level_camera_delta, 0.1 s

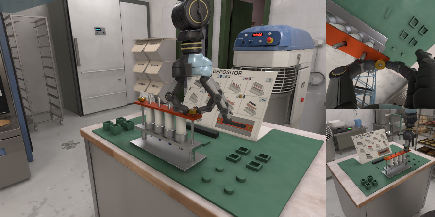R 89 190 596, 5 100 -1, 96 -5 -29, 24, tips 0 -26 158, 30 100 174, 0 22 160, -30 100 174. Camera 1277, -1 28 96, 100 2 0

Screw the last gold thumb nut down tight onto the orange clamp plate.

R500500501500504500501t500500499i500506497m500501500r500506497
